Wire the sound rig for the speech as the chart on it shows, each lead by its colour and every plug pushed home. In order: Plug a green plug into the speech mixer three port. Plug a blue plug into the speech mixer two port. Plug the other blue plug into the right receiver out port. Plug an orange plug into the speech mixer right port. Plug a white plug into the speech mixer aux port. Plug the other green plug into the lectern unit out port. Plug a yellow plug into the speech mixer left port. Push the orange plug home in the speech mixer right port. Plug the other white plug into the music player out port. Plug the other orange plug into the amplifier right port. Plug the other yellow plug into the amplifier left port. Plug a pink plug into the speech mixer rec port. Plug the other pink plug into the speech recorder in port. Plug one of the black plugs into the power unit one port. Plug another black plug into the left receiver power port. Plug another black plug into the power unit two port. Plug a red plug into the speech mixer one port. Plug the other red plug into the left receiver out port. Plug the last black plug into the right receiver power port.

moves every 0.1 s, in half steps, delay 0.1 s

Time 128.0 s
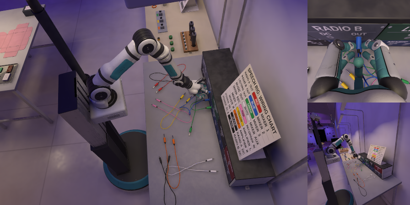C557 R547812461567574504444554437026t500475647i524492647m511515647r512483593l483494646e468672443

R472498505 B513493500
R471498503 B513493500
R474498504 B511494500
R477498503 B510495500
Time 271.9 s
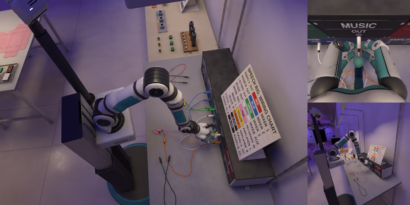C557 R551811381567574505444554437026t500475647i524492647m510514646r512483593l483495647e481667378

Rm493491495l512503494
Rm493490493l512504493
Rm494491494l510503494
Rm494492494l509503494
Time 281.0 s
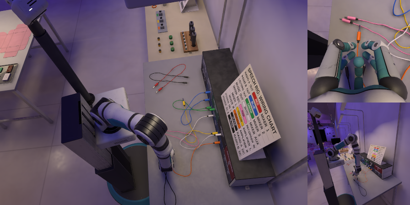C557 R477827371493575566565554446027t500475647i524492647m511515647r512483593l483494646e475680334

R491516545500506500500
R487524562500506500500
R489528557500506500500
R493530540499506498500
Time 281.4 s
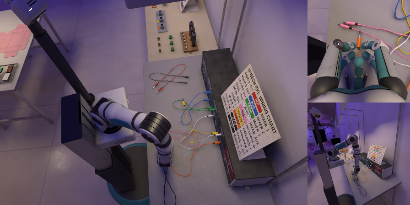C557 R475832381495575566562554444027t500475647i524492647m511515647r512483593l483494646e481685339

R495530519499508498500
R495528509
R496522502502504499500
R500514500
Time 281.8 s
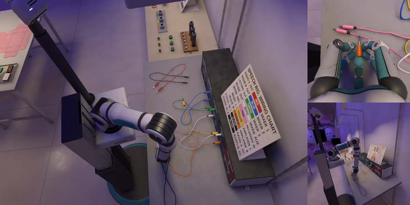C557 R474838386498575566560554441027t500475647i524492647m511515647r512483593l483494646e484692338

R500508500
R498506501l499501501
R498506501m499504502l497503502
Rm498507503l494504502
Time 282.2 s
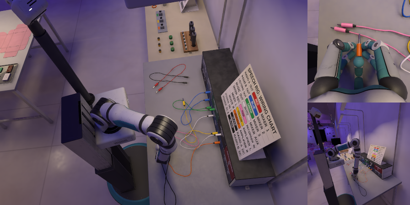C557 R475840385499574567560554441026t500475647i524492647m512512645r512483593l485492646e484693338

Rm497510503l491507503
Rm496512504l489507503
Rm497513504l488507504
R498498501
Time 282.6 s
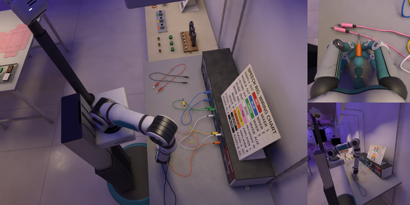C557 R475840385499574567560554441026t500475647i524492647m511513646r512483593l484493646e484693338

R498490501
R499488503
R500490504m503497498l503497498
R500500504m506492497l507492497
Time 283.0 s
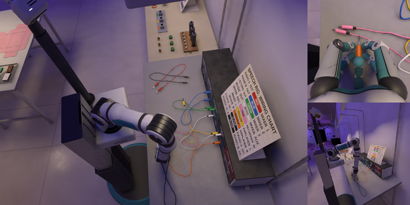C557 R475837386499574567560554441030t500475647i524492647m509521649r512483593l477498649e484690339

R499510503
R497514499m501497499l503498499
R497512499m498501500l499502500
R497508499m497502501l498503501
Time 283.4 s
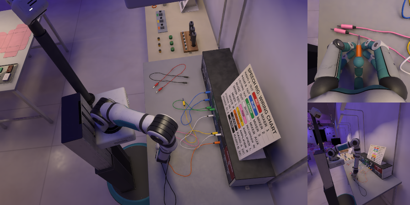C557 R475840386499574567560554441027t500475647i524492647m513512645r512483593l485491646e485693339

Rm496504502l497504501
Rm494507502l495508502
Rm494508503l493508503
Rm490503500l501510500
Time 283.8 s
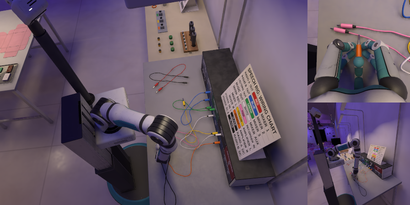C557 R475840386499574567560554441026t500475647i524492647m512512646r512483593l485492646e485693338

Rm488493493l510510493
Rm487494493l510510493
Rm491497495l505508495
Rm491499497l503508497
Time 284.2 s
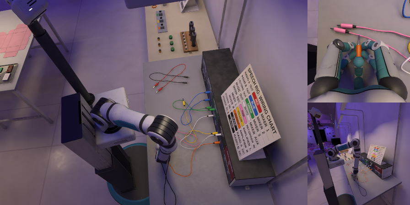C557 R475840386499574567560554441023t500475647i524492647m509509644r512483593l488494644e485693338

hold
Rm492500497
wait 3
R500500500
R500498500
R498494501
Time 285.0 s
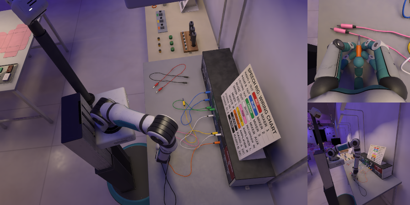C557 R475840386499574567560554441024t500475647i524492647m508510644r512483593l487495644e485693339

R497488499
R498478501
R499466503m492494495l508505495
R500442500500502500500m491494494l509506494
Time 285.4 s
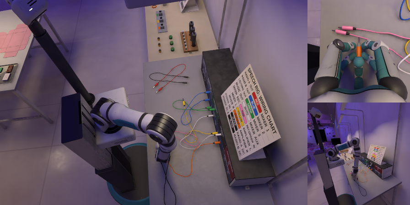C557 R475836386499574567560554441025t500475647i524492647m507514645r512483593l485498645e484688340

R502422495500506500500m491493494
R516418476500516500500m490493493
R532428456500526500500
R548452439500538500500
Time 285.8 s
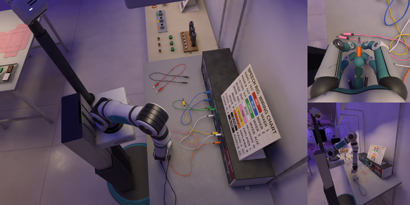C557 R479819381507575566552554433025t500475647i524492647m506514645r512483593l485499645e473671340

R559478430502548499500
R563492424502552499500
R565498421500554500500
R565500423500554500500
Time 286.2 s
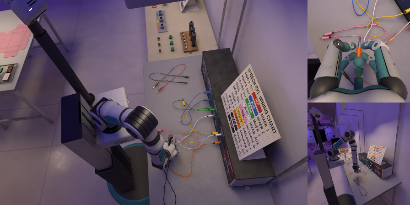C557 R492816367529574560527554420025t500475647i524492647m505514645r512483593l485499645e467668335

R566500425500554500500
R564500425499556498500
R566502425497556499500
R567504427498554501500
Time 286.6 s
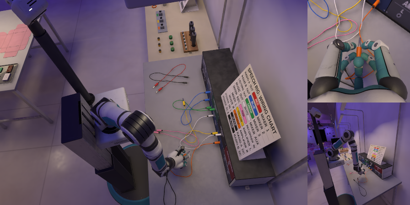C557 R509816347553575541488554417025t500475647i524492647m505514644r512483593l485499645e465670331

R569506428499554498500
R574510432499554498500
R577518440498552501500
R580532458498544501500
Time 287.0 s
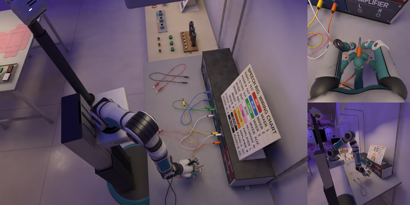C557 R526819331564575517456554429025t500475647i524492647m505514644r512483593l485499645e470673332

R581546477497534499500
R580552495497520499500
R575550508497508499500
R563532511498504501500
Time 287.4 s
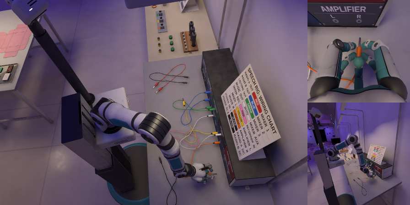C557 R542829327566575506445554437025t500475647i524492647m505514644r512483593l485499645e478682336

R547514509
R524502505
hold
hold
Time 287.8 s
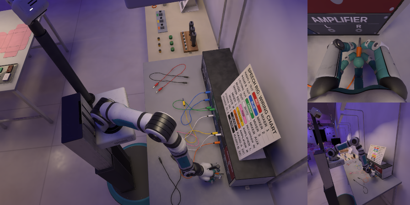C557 R551832328566575505444554437025t500475647i524492647m505514644r512483593l485499645e483688339

hold
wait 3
R497498503
hold
hold
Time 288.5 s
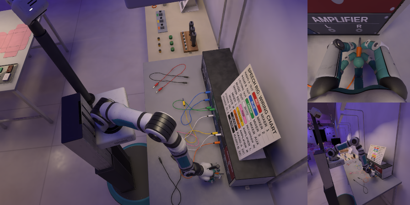C557 R551832329566575505444554437025t500475647i524492647m505514644r512483593l485499645e483688339

hold
R511494500499490498500
R522492500499482498500
R519494499500488500500
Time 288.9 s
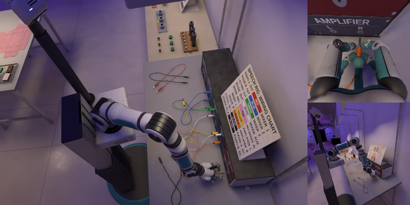C557 R553831329566574509449554433025t500475647i524492647m505514644r512483593l485499645e483689339

R513496499
R509496501
R507498501
R507498501
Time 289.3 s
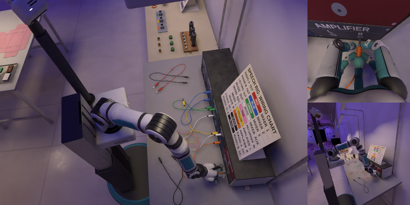C557 R556831329566575510449554432025t500475647i524492647m505514644r512483593l485499645e484689339

R505498502
R503498501
hold
hold
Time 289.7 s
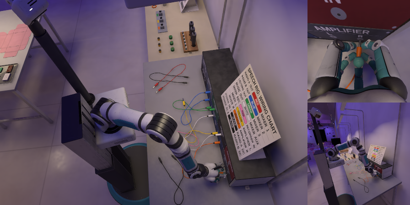C557 R557831329566575510449554432025t500475647i524492647m505514644r512483593l485498645e484690339

hold
R503496501
R507496501
R509496501
R507496501
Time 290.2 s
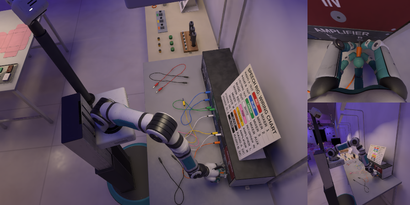C557 R558831329566575510449554433025t500475647i524492647m505515644r512483593l485499645e484690340

R505496502
hold
hold
Rm504505500l494498500
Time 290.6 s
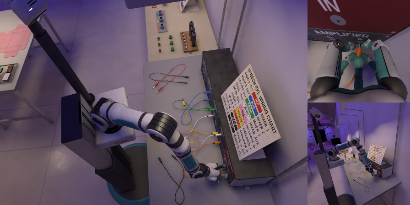C557 R559831329566575510449554433025t500475647i524492647m504515644r512483593l484499645e484690340

hold
hold
Rm505504500l495497500
Rm505501501l497496501
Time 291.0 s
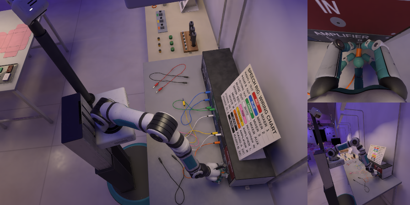C557 R560831329566575510449554432029t500475647i524492647m508520644r512483593l478497645e484690340

Rm505499502l500497501
Rl501497501
Rm502498502l502499501
hold
hold
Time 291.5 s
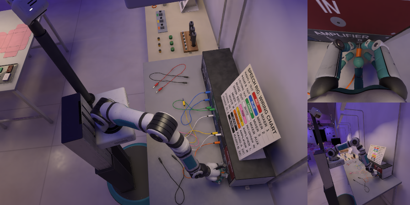C557 R560831329566575510449554433030t500475647i524492647m513519647r512483593l478494646e484690340

R483506501500504500500
R466514501500508500500
R459518500500510500500l500499500
R462516498500510500500
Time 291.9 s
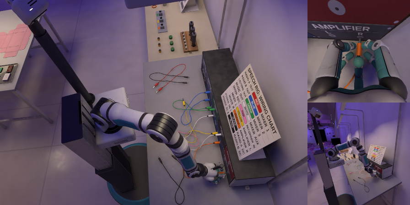C557 R554834329566575507446554435030t500475647i524492647m513518647r512483593l479494647e484691339

R476510499500508500500
R490502502
hold
hold
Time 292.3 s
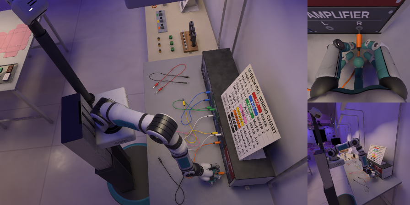C557 R551835329566575505444554437030t500475647i523493647m513518647r512483593l479493647e484691339

Ri499500499
hold
R500496500
R500492500
R500492500
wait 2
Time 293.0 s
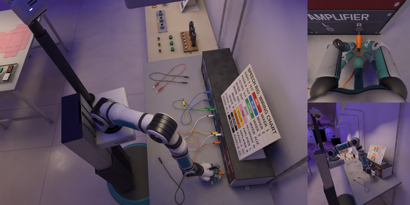C557 R552834329566575505444554437030t500475647i523493646m513518647r512483593l479493647e484690339

Rm497495500l506502500
Rm494492497l509503497
Rm494492496l509503497
Rm493491495l510504495
Rm494492495l509503496
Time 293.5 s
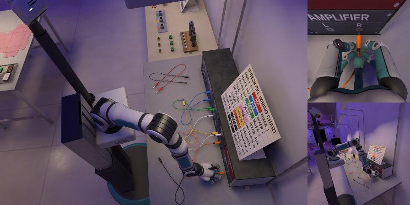C557 R552834329566575505444554437025t500475647i523493646m509512645r512483593l486495645e484690339

Rm495493496l509503496
Rm495493496l509503496
Rm495493496l509503496
Rl509503495
Rm493492495l510504494
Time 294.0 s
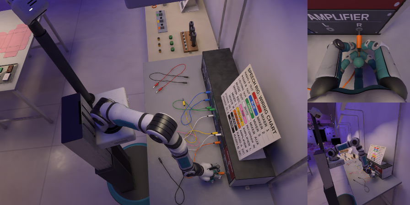C557 R551834329566575505444554437020t500475647i523493646m506506643r512483593l493497643e484690339

hold
Rm493492494
R503496501m492492493
R506494500
R514490498
R520492500m491491492
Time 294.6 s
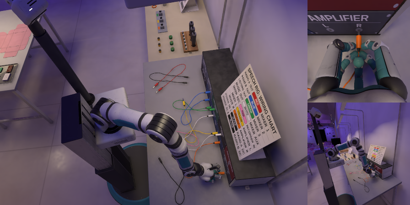C557 R553834328566575505444554437020t500475647i523493646m505506643r512483593l492497643e484690339

R520494502l511505492
R520494502
R523496503l512503492
R525496503m494489492
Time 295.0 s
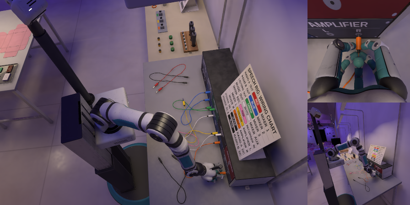C557 R555833329566575505443553437021t500475647i523493646m503508643r512483593l490499643e485690340

R527496502l513501492
R525496503
R523496503
R520496502
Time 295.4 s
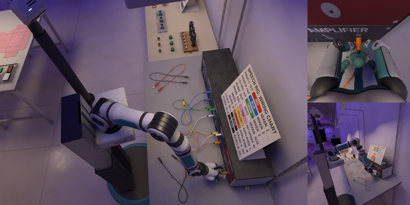C557 R558833329565575505443553437021t500475647i523493646m503509643r512483593l490500643e485691341

R516496502
R504496500
R494496500
R494498500
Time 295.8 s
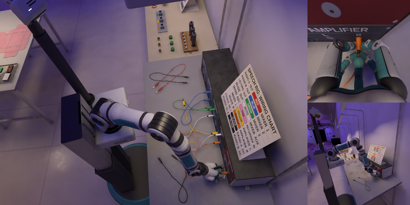C557 R557833329566575505443553437021t500475647i523493646m503508643r512483593l490499643e485691341

hold
hold
hold
Rm503505500l491497504
hold
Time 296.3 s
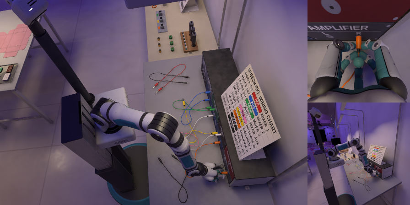C557 R556834329566575505444554437020t500475647i523493646m505507642r512483593l491497643e485691341

Rm504505500
Rm505506501
Rm505505503
Rm503503503
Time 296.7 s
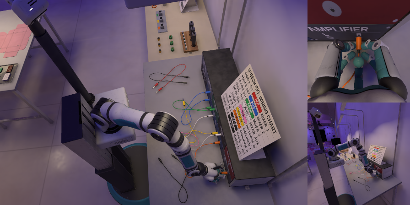C557 R557833329566575505444554437026t500475647i523493646m509514643r512483593l483495646e485691341

Rm501500502
Rm500500502
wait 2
R488492507
R476484514
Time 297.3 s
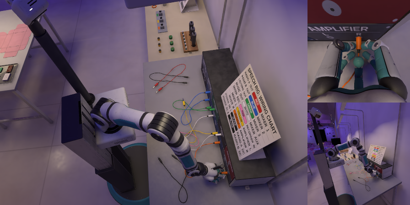C557 R556833329566575505444554437027t500475647i523493646m511515646r512483593l483495646e485690341

R459472526
R441462535500496500500
R429456543500484500500
R426452546500470500500
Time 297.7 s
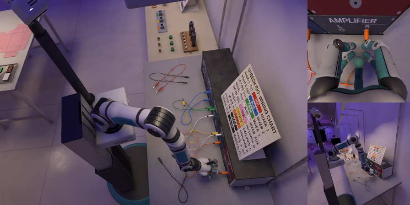C557 R544825337566575508447553434027t500475647i523493646m511515646r512483593l483495646e481680342

R430454545502454499500
R435458542502442499500
R441462544500436500500
R444468547500434500500
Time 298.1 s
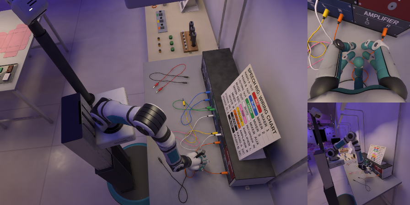C557 R530816347558575533477553419027t500475647i523492646m511515646r512483593l483494647e473671339

R449472554503434501500
R455476562501434502500
R467484570501434502500
R480496578501432502500
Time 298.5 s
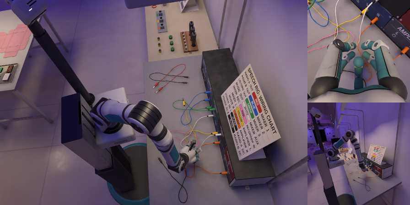C557 R520811359539575554513553416027t500475647i523492646m511515646r512483593l483494647e471668340

R495506580501432502500
R505514580500434500500
R512520582500436500500
R513522583501440502500
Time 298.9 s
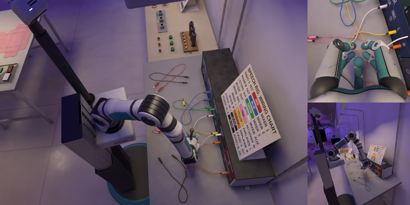C557 R519814380504575566556553436027t500475647i523492646m511515646r512483593l483494647e481674352

R513522583502454499500
R513520579502470499500
R509514563500484500500
R507508543
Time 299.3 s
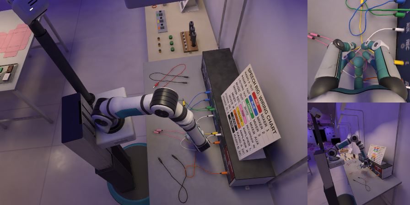C557 R522819395486575565570554453027t500475647i523492646m511515646r512483593l483494646e488680361

R501504519
R500500504
hold
hold
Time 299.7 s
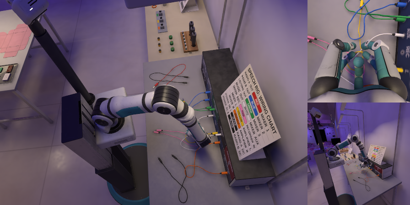C557 R522820399486575565570554453027t500475647i523492646m511515646r512483593l483494647e489681365

hold
hold
hold
R498498496
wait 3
Rm499498500l502501500
hold
hold
Rl501500500
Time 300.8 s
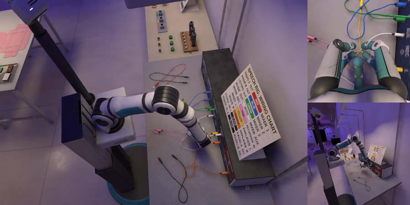C557 R523819399486575565570554453026t500475647i523492646m510513646r512483593l484495647e489681365

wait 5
R495518519500498500500
R494540542
R492552553500498500500
R491554551
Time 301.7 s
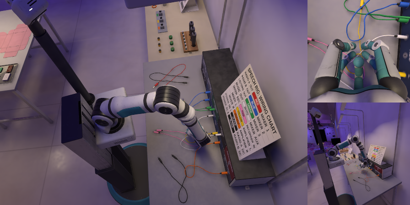C557 R522824403485575565570554454025t500475647i523492646m510513646r512483593l485495647e491684368

R492550538502498499500
R494542522
R498534510499498498500
R498526501
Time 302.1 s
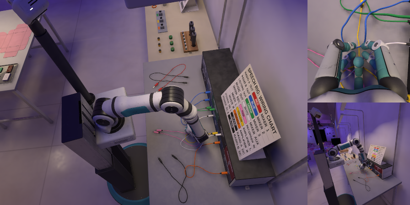C557 R521836412484574565571554455025t500475647i523492646m510513646r512483593l485495647e496695374

R499518498
R497514499
R497510499
R498508501m498503501l497502501
